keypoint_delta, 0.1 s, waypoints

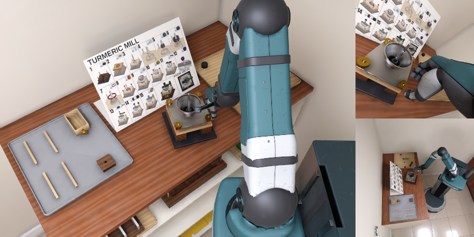R 111 898 743, 2 100 0, -12 0 99, 36, tips 15 21 124, 24 71 126, 6 72 125. Base. Camera 1029, -1 78 62, 100 1 0

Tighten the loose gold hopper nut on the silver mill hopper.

R498505500500501505502501496t501505499i500497499m500498500 B500500501
